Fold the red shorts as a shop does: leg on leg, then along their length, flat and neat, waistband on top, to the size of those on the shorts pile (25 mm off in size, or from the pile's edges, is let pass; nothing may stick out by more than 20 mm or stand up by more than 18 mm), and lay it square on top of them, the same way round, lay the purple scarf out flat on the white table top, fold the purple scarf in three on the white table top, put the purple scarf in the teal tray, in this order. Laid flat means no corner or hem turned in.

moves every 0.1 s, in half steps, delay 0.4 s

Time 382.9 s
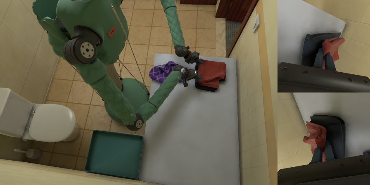C566 R577871431579561499439579508009e454817335 L582871464577561483561421493007e510798589

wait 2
L497496498
R497496498
hold
L497498498
hold
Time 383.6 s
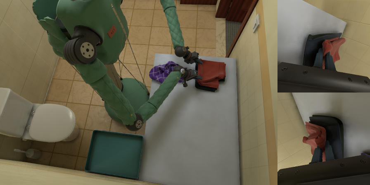C566 R577872431579561499439579508009e453818335 L581872464577561483561421493007e509799589

hold
L498496499
R498498499498500499515 L498496499501500498516
hold
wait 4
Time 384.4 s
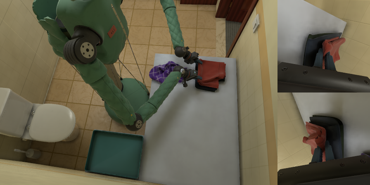C566 R577872430579561499439579507009e453818335 L581872463577561483561421493009e509799589

hold
R491496499 L490496501
R481494500 L482494502
R473492501 L472492503
R466488504 L465488503
R465484506 L463486502
R468480505 L468482501
